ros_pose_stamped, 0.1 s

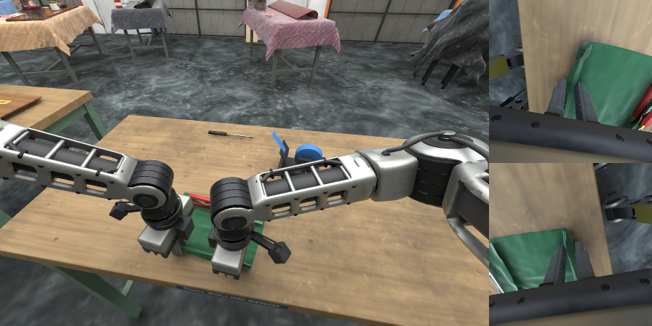R 303 30 867, 0 0 -100, -98 20 0, 16. L 332 160 867, -1 0 -100, 97 -24 0, 16. Base. Camera 123 4 1322, 73 3 -68, 5 -100 0
right_pose: {position: {x: 0.3031, y: 0.0303, z: 0.8668}, orientation: {x: -0.633, y: 0.774, z: -0.002, w: 0.001}}
right_gripper: {position: 0.0159}
left_pose: {position: {x: 0.3320, y: 0.1602, z: 0.8671}, orientation: {x: -0.786, y: -0.618, z: 0.004, w: 0.000}}
left_gripper: {position: 0.0157}
base: {forward: 0.0000, left: 0.0000, turn_left: 0.000}

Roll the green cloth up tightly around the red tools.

right_pose: {position: {x: 0.3051, y: 0.0304, z: 0.8668}, orientation: {x: -0.632, y: 0.775, z: -0.002, w: 0.001}}
right_gripper: {position: 0.0120}
left_pose: {position: {x: 0.3340, y: 0.1593, z: 0.8671}, orientation: {x: -0.785, y: -0.619, z: 0.004, w: 0.000}}
left_gripper: {position: 0.0117}
base: {forward: -0.0001, left: 0.0001, turn_left: 0.000}
